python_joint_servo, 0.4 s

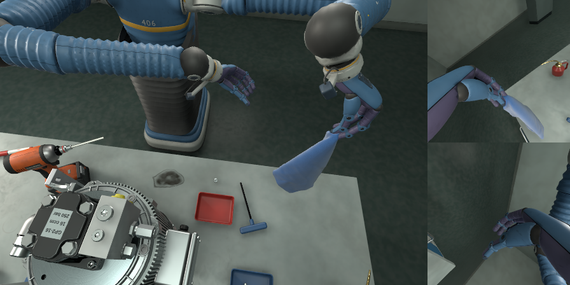R joints 115 0 -97 106 -56 30 69, 439 433 219, 26 80 -55, -95 9 -31, 50, tips 15 9 144, 23 74 142, 6 74 142, -10 75 137. L joints 143 76 -109 108 63 -110 108, 653 636 381, 25 0 -97, -7 -100 -2, 0, tips 6 -38 142, 18 -45 143, 7 -50 147, -10 -42 138. Torso joints 205. Camera 955 380 837, -46 -5 -88, -13 99 1
right.servo_j([2.013, -0.007, -1.692, 1.846, -0.984, 0.531, 1.198])
right.gripper.move(0.050)
right.move_thumb(0.015, 0.009, 0.144)
right.move_index(0.023, 0.074, 0.142)
right.move_middle(0.006, 0.074, 0.142)
right.move_ring(-0.010, 0.075, 0.137)
left.servo_j([2.488, 1.333, -1.899, 1.882, 1.102, -1.928, 1.892])
left.gripper.move(0.000)
left.move_thumb(0.006, -0.038, 0.142)
left.move_index(0.018, -0.045, 0.143)
left.move_middle(0.007, -0.050, 0.147)
left.move_ring(-0.010, -0.042, 0.138)
torso.move(0.205)

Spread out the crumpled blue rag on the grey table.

right.servo_j([1.986, -0.030, -1.705, 1.770, -0.532, 0.138, 1.590])
left.servo_j([2.494, 1.332, -1.897, 1.881, 1.104, -1.931, 1.890])
left.move_thumb(0.018, -0.069, 0.136)
left.move_index(0.018, -0.028, 0.134)
left.move_middle(0.005, -0.033, 0.137)
left.move_ring(-0.010, -0.043, 0.138)
torso.move(0.203)
